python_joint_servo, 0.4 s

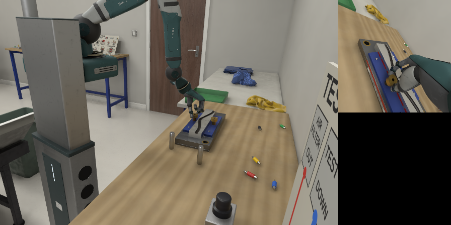R joints 47 52 123 -32 0, 392 -339 75, 0 0 -100, 68 -74 0, 7, tips 1 31 125, 29 61 125, 6 45 70. Torso joints 850. Base. Camera -550 -836 490, 77 53 -36, 58 -81 4
arm.servo_j([0.827, 0.909, 2.143, -0.559, 0.000])
arm.gripper.move(0.007)
arm.move_thumb(0.001, 0.031, 0.125)
arm.move_index(0.029, 0.061, 0.125)
arm.move_middle(0.006, 0.045, 0.070)
torso.move(0.850)
base.move(0.000, 0.000, 0.000)

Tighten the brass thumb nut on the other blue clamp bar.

arm.servo_j([0.828, 0.907, 2.145, -0.559, -0.001])
arm.gripper.move(0.000)
arm.move_thumb(0.017, 0.039, 0.122)
arm.move_index(0.018, 0.055, 0.122)
arm.move_middle(0.006, 0.045, 0.069)
